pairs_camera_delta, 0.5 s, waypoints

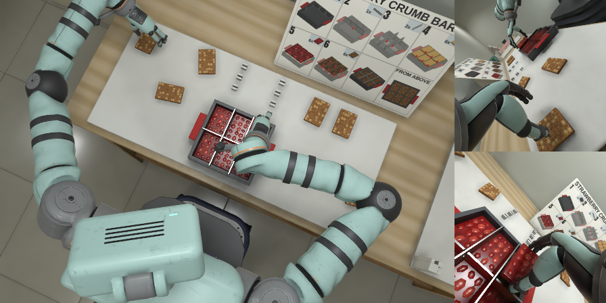R 80 -49 1055, 0 18 98, 41 -90 16, 72, tips 13 -2 105, 18 82 106, 3 82 105. L -220 -321 1120, 1 19 98, -90 -42 9, 57, tips 13 -4 104, 17 -74 105, 4 -74 105. Base. Camera 1112, 0 -18 -98

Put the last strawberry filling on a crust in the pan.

R: position x=+0 y=+0 z=+0 rotation rx=+0.0 ry=+0.0 rz=-0.2 grip=-14 thumb thumb_x=+0 thumb_y=+13 thumb_z=+2 index index_x=+0 index_y=-7 index_z=+2 middle middle_x=+0 middle_y=-6 middle_z=+0 | L: position x=-15 y=-17 z=+20 rotation rx=+0.8 ry=-1.2 rz=-0.6 grip=-1 thumb thumb_x=+0 thumb_y=+0 thumb_z=+0 index index_x=+0 index_y=+0 index_z=+0 middle middle_x=-1 middle_y=+1 middle_z=+0 | base forward=+0 left=+1 turn_left=+0.1
